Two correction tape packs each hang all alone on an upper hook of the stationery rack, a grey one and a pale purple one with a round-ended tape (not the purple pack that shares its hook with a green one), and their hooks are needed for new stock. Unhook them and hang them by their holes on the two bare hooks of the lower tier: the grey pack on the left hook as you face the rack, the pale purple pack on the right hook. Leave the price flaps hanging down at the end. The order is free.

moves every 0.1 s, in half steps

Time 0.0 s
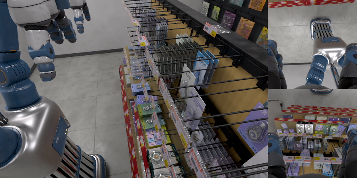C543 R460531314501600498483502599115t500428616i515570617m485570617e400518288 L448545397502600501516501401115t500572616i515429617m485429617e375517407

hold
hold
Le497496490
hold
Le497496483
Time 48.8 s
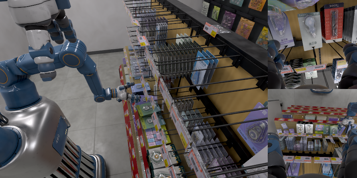C543 R460531314501600498483503599115t500428616i515570617m485570617e400518288 L496656413595517525476495597109t500566616i515435617m485435617e434573385

hold
hold
hold
hold
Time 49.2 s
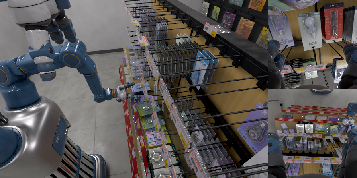C543 R460531314501600498483503599115t500428616i515570617m485570617e400518288 L496656413595517525475495597109t500566616i515435617m485435617e434573385

hold
hold
hold
hold
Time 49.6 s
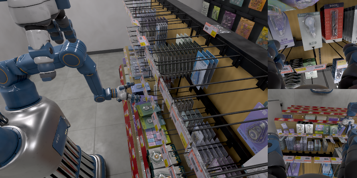C543 R460531314501600498483503599115t500428616i515570617m485570617e400518288 L496656413595517525475495597109t500566616i515435617m485435617e434573385

done
